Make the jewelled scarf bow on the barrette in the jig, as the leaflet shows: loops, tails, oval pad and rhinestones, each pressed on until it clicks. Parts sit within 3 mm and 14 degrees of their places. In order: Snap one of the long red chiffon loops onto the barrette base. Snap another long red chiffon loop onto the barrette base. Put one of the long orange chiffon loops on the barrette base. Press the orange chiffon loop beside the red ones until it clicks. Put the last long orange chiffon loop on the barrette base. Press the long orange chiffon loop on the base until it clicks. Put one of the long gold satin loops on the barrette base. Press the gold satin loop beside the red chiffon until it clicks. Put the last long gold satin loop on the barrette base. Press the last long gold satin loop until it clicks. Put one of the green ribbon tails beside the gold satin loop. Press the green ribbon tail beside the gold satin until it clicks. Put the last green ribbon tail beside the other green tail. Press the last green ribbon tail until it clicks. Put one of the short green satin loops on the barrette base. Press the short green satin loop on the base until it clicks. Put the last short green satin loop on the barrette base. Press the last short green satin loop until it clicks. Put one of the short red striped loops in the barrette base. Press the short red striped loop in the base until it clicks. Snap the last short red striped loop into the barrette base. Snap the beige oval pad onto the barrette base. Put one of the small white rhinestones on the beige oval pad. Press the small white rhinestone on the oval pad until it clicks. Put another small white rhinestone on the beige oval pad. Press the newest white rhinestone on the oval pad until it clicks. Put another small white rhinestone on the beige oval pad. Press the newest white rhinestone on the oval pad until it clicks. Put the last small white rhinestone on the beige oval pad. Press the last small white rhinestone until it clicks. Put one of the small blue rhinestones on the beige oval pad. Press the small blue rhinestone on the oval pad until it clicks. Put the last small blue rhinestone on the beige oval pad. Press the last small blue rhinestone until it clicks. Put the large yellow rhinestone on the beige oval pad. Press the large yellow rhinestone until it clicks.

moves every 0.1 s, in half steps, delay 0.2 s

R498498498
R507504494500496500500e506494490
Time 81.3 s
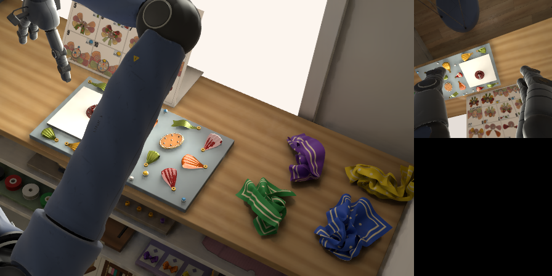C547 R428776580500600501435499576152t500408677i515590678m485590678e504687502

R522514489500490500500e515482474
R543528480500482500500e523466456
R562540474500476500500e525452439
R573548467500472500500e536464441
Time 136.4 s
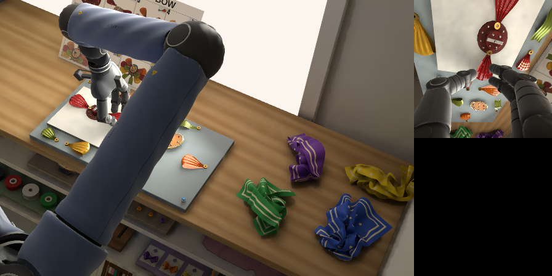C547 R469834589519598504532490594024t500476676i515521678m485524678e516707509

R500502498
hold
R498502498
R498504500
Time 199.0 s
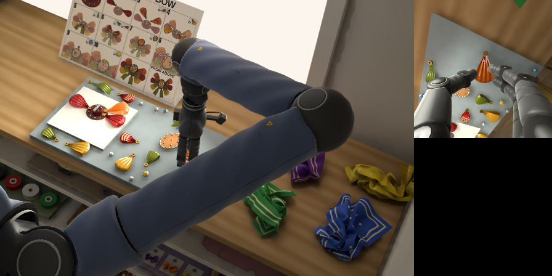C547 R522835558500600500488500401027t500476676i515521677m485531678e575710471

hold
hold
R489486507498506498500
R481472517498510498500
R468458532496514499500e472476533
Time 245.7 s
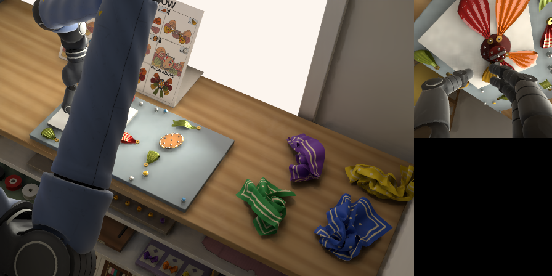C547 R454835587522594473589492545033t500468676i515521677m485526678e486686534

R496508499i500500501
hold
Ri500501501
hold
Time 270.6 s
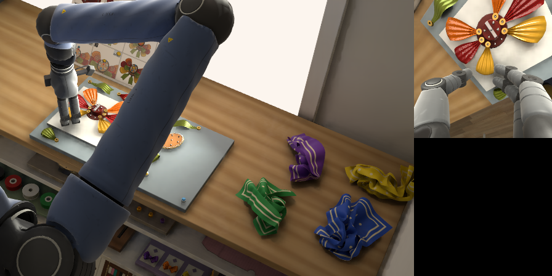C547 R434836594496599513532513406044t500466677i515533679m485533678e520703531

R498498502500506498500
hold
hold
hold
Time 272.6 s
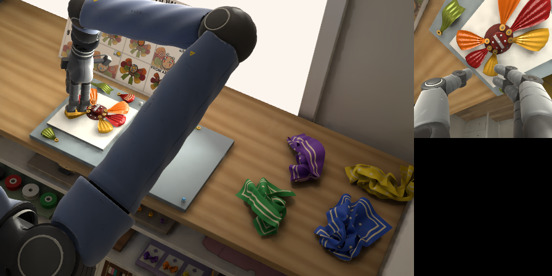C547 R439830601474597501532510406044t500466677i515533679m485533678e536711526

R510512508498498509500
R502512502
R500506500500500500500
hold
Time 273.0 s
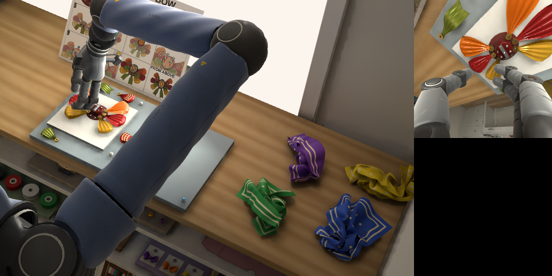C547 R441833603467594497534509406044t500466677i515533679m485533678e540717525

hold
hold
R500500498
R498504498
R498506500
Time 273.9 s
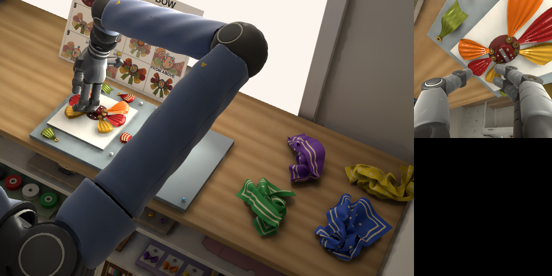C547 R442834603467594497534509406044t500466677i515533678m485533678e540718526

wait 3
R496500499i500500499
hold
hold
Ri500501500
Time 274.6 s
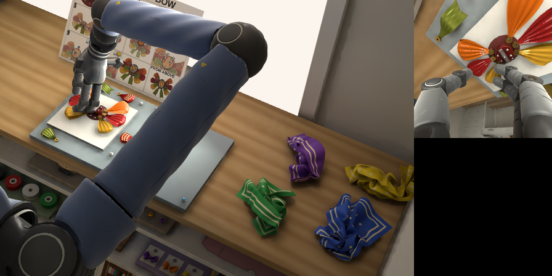C547 R442835603467594497534509406044t500466677i515532677m485533678e540718526

Ri500501501
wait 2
R498500498
R498502498
hold
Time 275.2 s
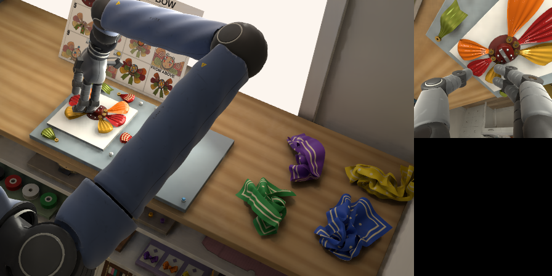C547 R442835603467594497534509406044t500466677i515532678m485533678e540718526

R498504498i500502501
hold
hold
Ri500503502
Ri500504502
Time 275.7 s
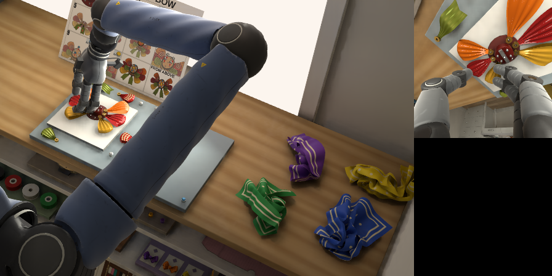C547 R442835603467594497534509406043t500466677i515531678m485533678e540718526

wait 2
R496494499i500505502
R496484501
R499470504501506494500
R503462505498514484500i500499499
R502466508499520478500i500498499e453450510
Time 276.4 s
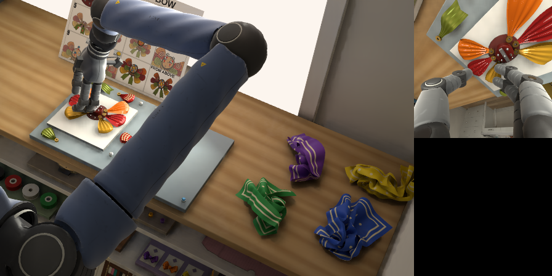C547 R442833604467595497534509406046t500466677i515535680m485533678e539716526

R500478508499522476500i500498499
R502482510499522476500i500499499
R503482512499522476500
R502482510499520478500
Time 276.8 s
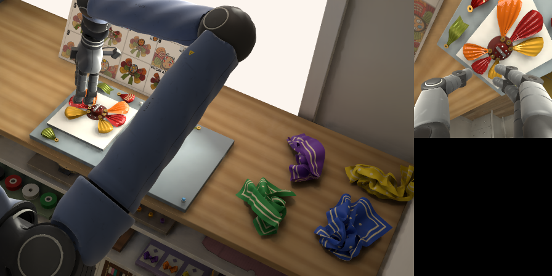C547 R443827605482598500520503402045t500466677i515534679m485533678e528706528

R501486506498516480500
R501490504499510486500
R499494504500506492500
R500496502
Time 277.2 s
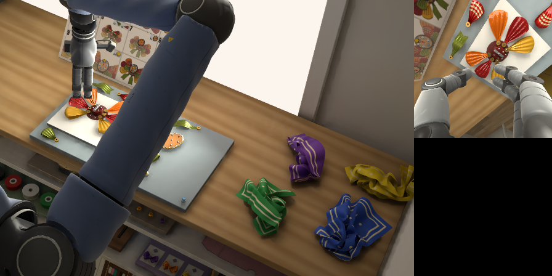C547 R445824607497600500507500400044t500466677i515533678m485533678e518701531

hold
R498498498500500498500
hold
hold
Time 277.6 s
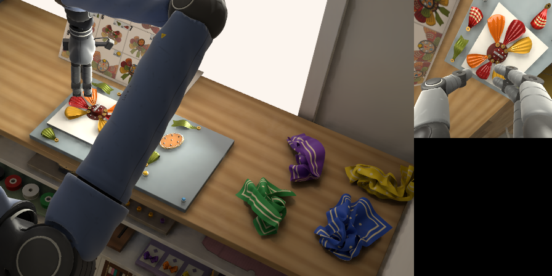C547 R445824608499600500506500400044t500466677i515533678m485533678e517700532

R498498498t500497501i500503501m500503501
Rt500484504i500516504m500516504
Rt500467505i500531504m500537504
Rt500450500i500547501m500544501
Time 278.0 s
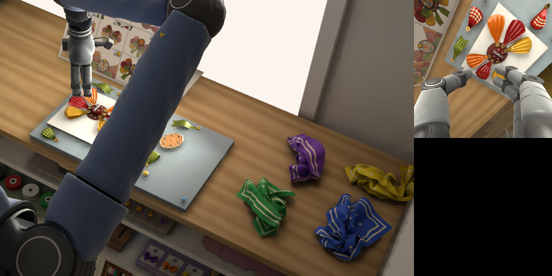C547 R445824608499600500506500400048t500464678i515534679m485534679e517700532

Rt500458496i500543496m500541496
Rt500478495m500525495
Rt500489496
hold
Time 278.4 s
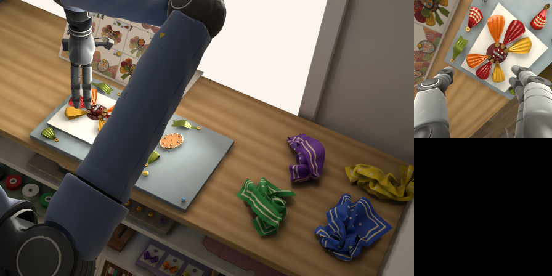C547 R445824608499600500506500400148t500413679i515584680m485583680e517700532

hold
R499498504498504500500t500509500i500492500m500492500
R503498512498510500500t500513500i500488500m500488500
R509500521498518500500t500512500i500489500m500489500
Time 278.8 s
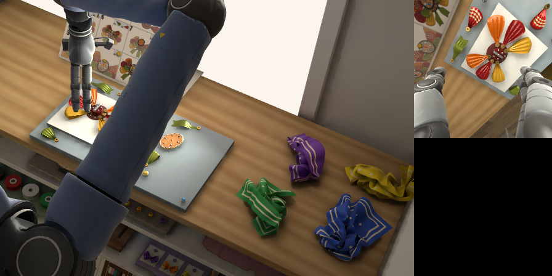C547 R445824608499600500505500400152t500407676i515590678m485590678e516701532

R512500526496522501500t500509499i500489499m500490499
R512500528496524501500t500507500i500489500m500489500
R512500526496524499500t500507500i500489500m500489500
R512500526496524499500t500506500i500488500m500488500
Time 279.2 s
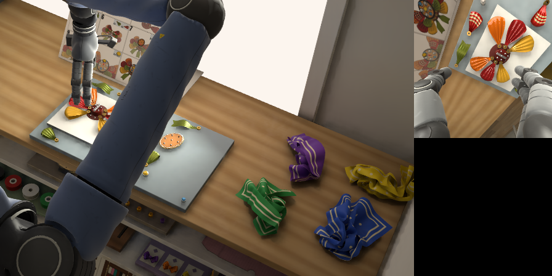C547 R448824613498600497492497400129t500423677i515574678m485574678e516704534

R512498526498524500500t500507500i500488500m500489500e489514513
R512502528498522500500t500507500i500488500m500489500
R512504528498522500500t500508500i500488500m500488500
R510510525496520501500t500509500i500488500m500488500
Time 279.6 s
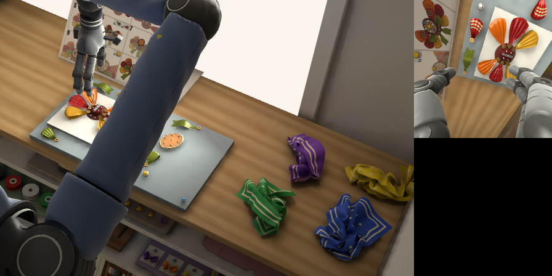C547 R451825619497600495474494404106t500431677i515560678m485560678e514706537

R509516523498516500500t500509500i500488500m500488500
R507520523498514498500t500509500i500488500m500488500
R508522519498512498500t500509500i500488500m500488500
R505518515500510500500t500509500i500488500m500488500
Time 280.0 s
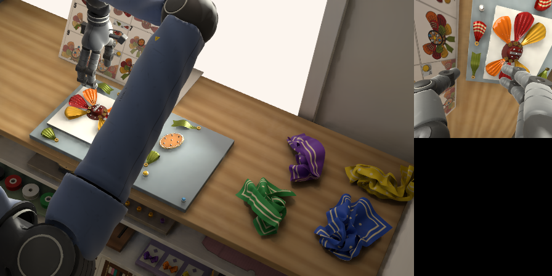C547 R453828624496600493461492408082t500441677i515546678m485546678e513711540

R505514511500508500500t500511500i500488500m500488500
R504508507500506500500t500512500i500495500m500494500
R501506504500504500500t500512500i500496500m500495500
Rt500512500i500498500
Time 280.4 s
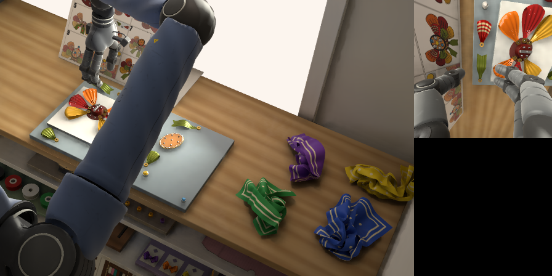C547 R455832627495600492454490412056t500453677i515531678m485532678e512715542

Rt500501500
Rt500503499i500496499m500496499
Rt500504500i500499500m500499500
Rt500504500i500499500m500499500
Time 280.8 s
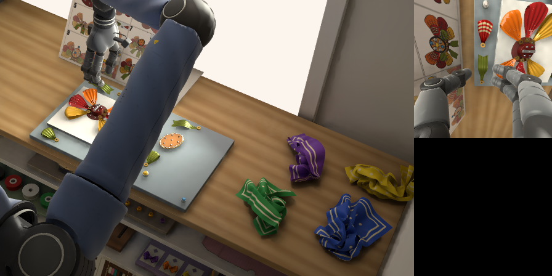C547 R455832628495600492453490412043t500463677i515528678m485528678e513715542

Rt500505499i500497499m500497499
Rt500503500i500501500m500501500
hold
hold
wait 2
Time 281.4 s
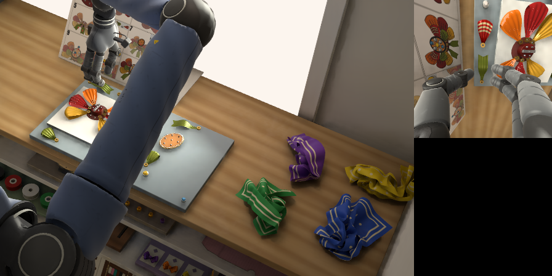C547 R455832628495600492453490412036t500470677i515528678m485528678e513715542

R498500500498502500500t500504500i500497500m500497500
R498502502496506501500t500505500i500496500m500495500
R500506502492508502500t500505500i500496500
R502508500490510502500t500505500i500496500m500495500
R502510502490512502500t500504500i500496500m500496500e479512515
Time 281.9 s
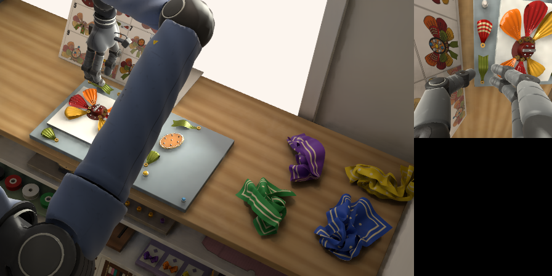C547 R456833628493599489450487414028t500474677i515525678m485524678e512717543

R502510502488512503500t500501500i500499500m500499500
R502508502488510503500t500504498i500497499m500497499e473508516
R500510502490510502500t500501500i500498500m500499500
R500510502t500502500i500499500m500498500e484510512
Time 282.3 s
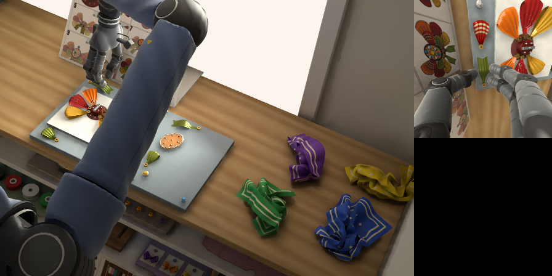C547 R457836629490598481444479420021t500478676i515522678m485521678e508719546

R500510500498504500500t500502500i500499500m500498500
R500504498t500503499i500498499
R497504497t500499500i500499500m500501500
Rt500498501i500500501
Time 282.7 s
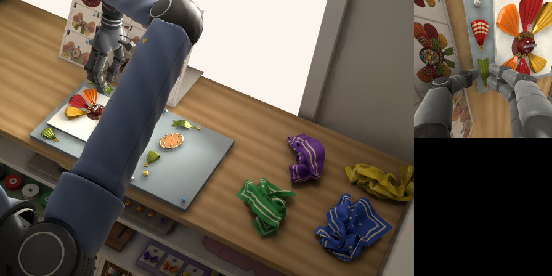C547 R457838629489597479441477423016t500481676i515520677m485519678e507720547

hold
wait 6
R498500500
R498502500
R498502498
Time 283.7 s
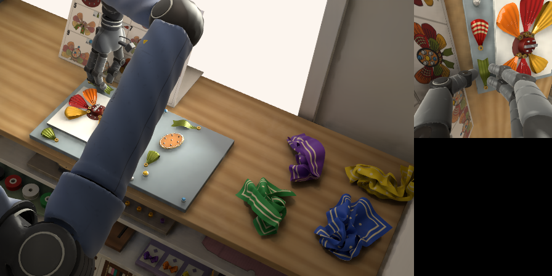C547 R457838629489597479441477423019t500479677i515520678m485520678e507720547

R498502498
hold
R498500500
R498500500
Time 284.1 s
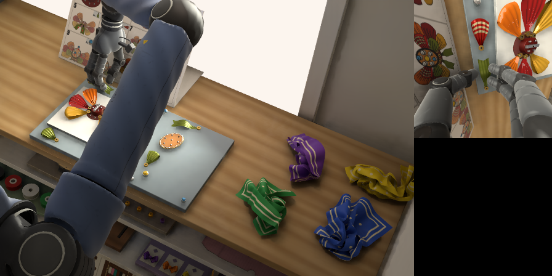C547 R457839629489597479441477423019t500479677i515520678m485520678e507721547

hold
hold
hold
hold
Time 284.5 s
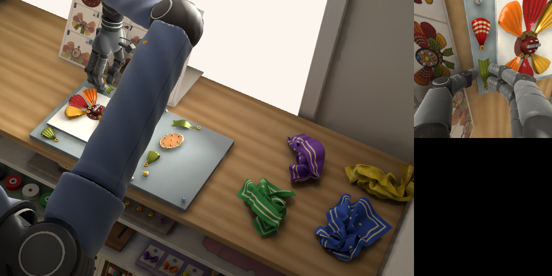C547 R457840629489597479441477423019t500479677i515520678m485520678e507721547

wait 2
Rt500505500i500494500m500496500
hold
Rt500505500i500494500m500496500
Rt500501499i500498499m500501500
Rt500504498i500496498m500498499
Rm500497499
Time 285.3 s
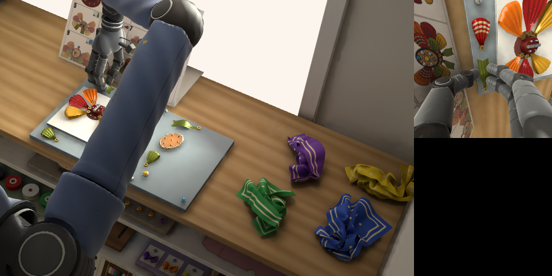C547 R457840629489597479441477423013t500482677i515517679m485518678e507721547

hold
Rt500504499
hold
hold
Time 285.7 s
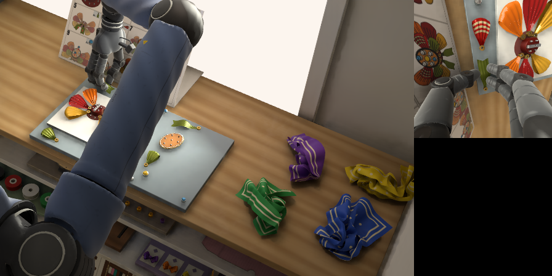C547 R457840629489597479441477423013t500482676i515517679m485518678e507721547

hold
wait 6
R498496498
hold
R498496498
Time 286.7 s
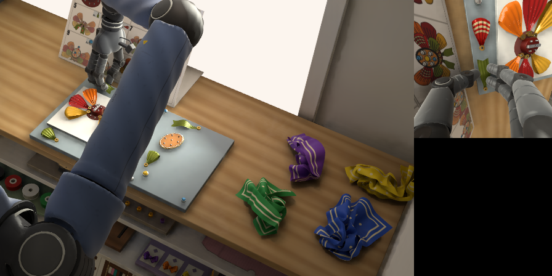C547 R457840629489597479441477423013t500482677i515517679m485518678e507721547

R498496498
hold
hold
hold
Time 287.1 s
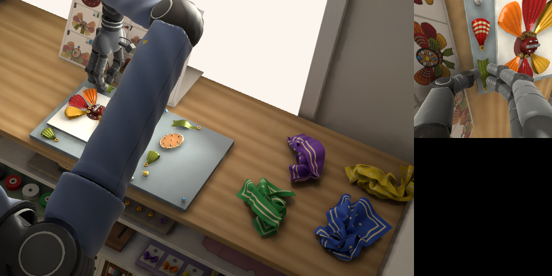C547 R457839629489597479441477423012t500483677i515517679m485518678e507721547

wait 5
R498494498
R498490498
R498484498
R498480498
R498476500
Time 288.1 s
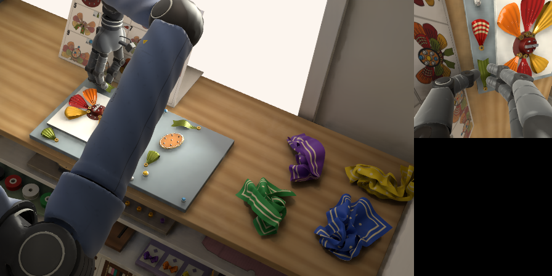C547 R457838629489597479441477423012t500483677i515517679m485518678e507720547

R498474500
R496474499
R495474495
R497476495
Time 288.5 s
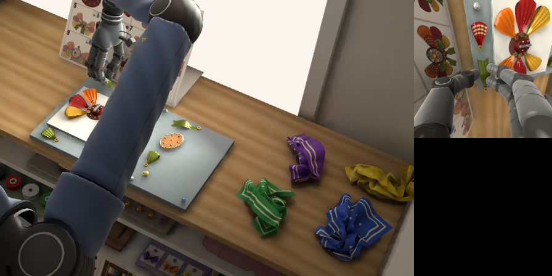C547 R457833629489597480441477423012t500483677i515517679m485518678e506717546

R497480495
R495488495
R495494497
hold
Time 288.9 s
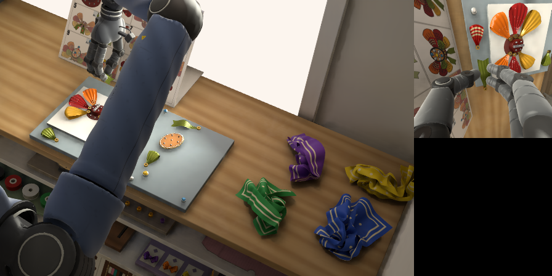C547 R457829628489597480441477423012t500483677i515517679m485518678e506715545

R498498498
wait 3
R494498493500506500500
R489496486500514500500
R485496479498526500500e527510492
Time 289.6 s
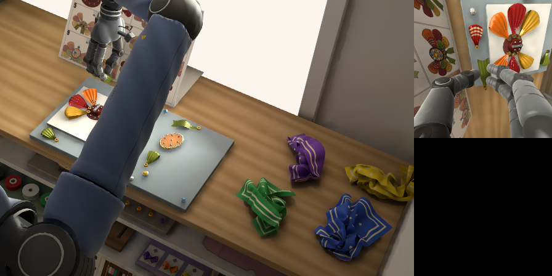C547 R457829628489597479441477423012t500483677i515517679m485518678e507715544

R480496474498534500500e530504487
R477496470498536500500e535500484
R476496466498536500500
R477498468498536500500
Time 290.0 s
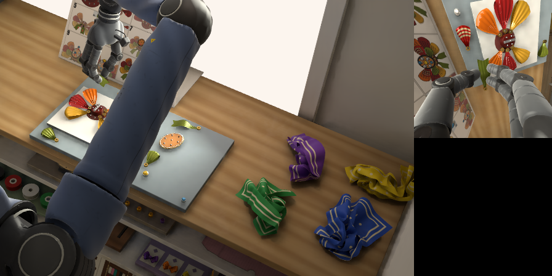C547 R454829624485597481426476437012t500483677i515517679m485518678e514715541

R479498470498538500500
R479496470498538500500
R478498468498536502500
R478498468498536502500e541524483
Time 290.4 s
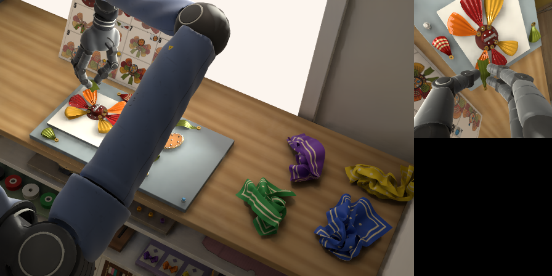C547 R449828617480597485412476460012t500483677i515517679m485518678e525719538

R479498470498536500500
R479498470498536500500
R483500471498536500500
R487498470498536500500
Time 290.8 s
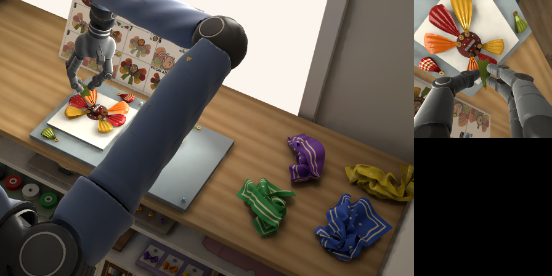C547 R445828611477597491404475485012t500483676i515517679m485518678e533724534

R489498468498536500500
R490500465498536502500
R494500464498536502500
R498500464498536500500e534516478
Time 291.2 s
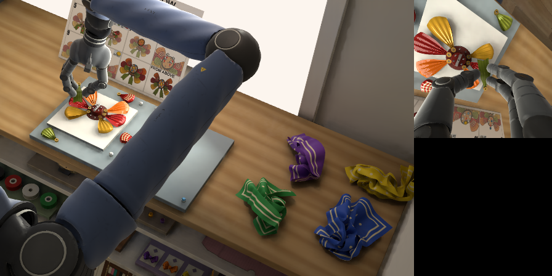C547 R442829604475597496404475512012t500483676i515517679m485518678e541729530

R498498464498536500500
R496498464498536500500
R498500464498536500500
R498500464498536500500
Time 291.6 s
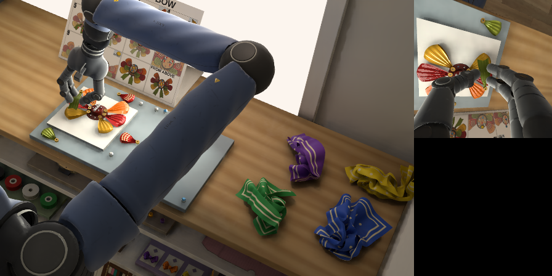C547 R442829597474596503411475538012t500483676i515517679m485518678e548732525

R498500464498536500500
R496502464498536500500e519506483
R499504467498536500500
R501510475498532500500
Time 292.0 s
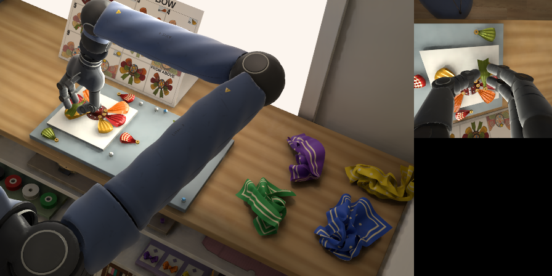C547 R442829589475596509425475561012t500483676i515517679m485518678e553734521

R503516485498524498500
R505518495500516498500
R504512499500510500500
R502506498
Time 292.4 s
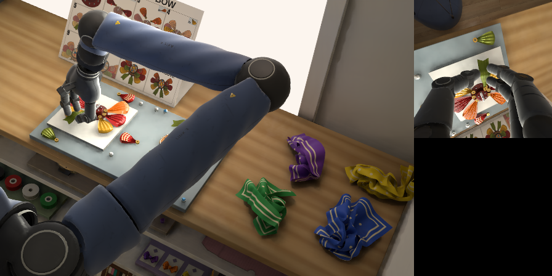C547 R443832585478597513440476576012t500483676i515517679m485518678e555736520

hold
hold
hold
hold
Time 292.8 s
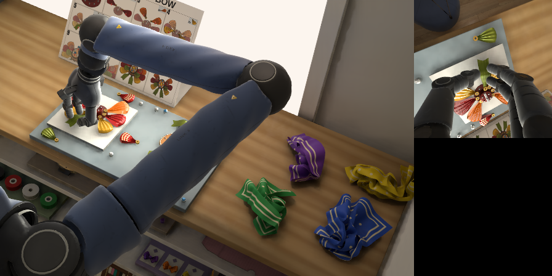C547 R444834585478597514442476578012t500483676i515517679m485518678e555737520

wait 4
R498500498
R498504498
R496504499
R496504499
hold
hold
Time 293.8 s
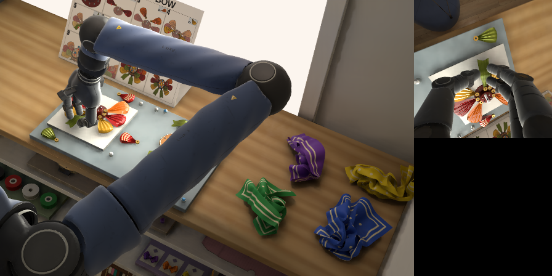C547 R444835585478597514442476578012t500483676i515517679m485518678e555738520

hold
hold
R498498500
hold
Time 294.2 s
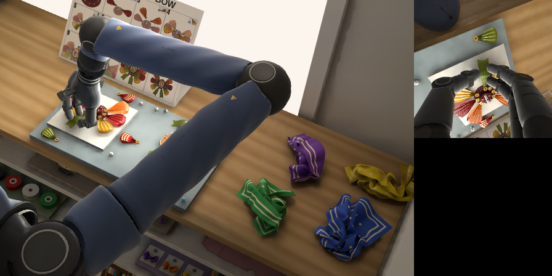C547 R444835585478597514442476578012t500483676i515517679m485518678e555738520

hold
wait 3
R498500498
hold
R498500498
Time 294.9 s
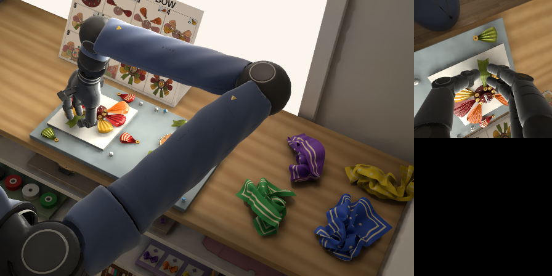C547 R444835585478597514442476578012t500483676i515517679m485518678e555738520

R498500498
hold
R496500499
hold
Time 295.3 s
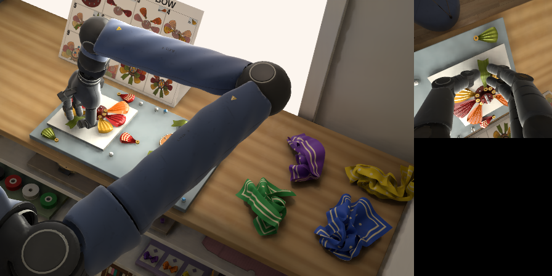C547 R444836585478597514442476578012t500483676i515517679m485518678e555738520

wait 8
R500498500
hold
R498500498
hold
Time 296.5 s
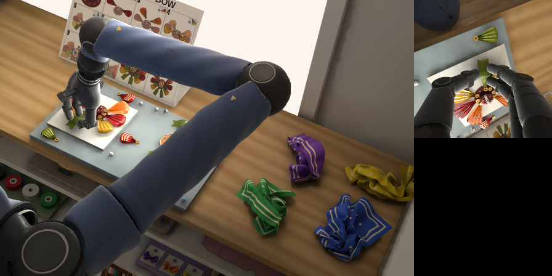C547 R444836585478597514442476578012t500483676i515517679m485518678e555739520

R498500498
hold
R498500498
R498500500
hold
